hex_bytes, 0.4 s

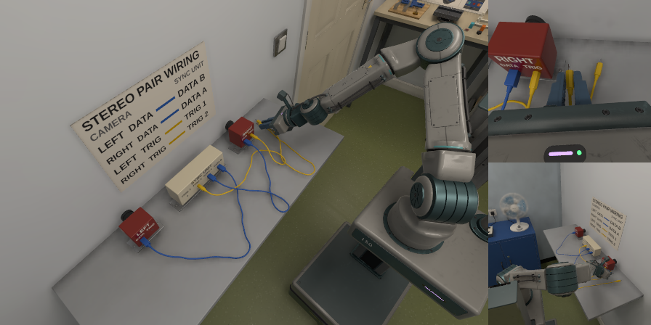R 45 754 752, -69 62 38, 48 0 88, 12. Base. Camera 821, -3 80 61, 100 4 0

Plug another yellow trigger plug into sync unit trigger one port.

85F4945337617F687CFFE800800800
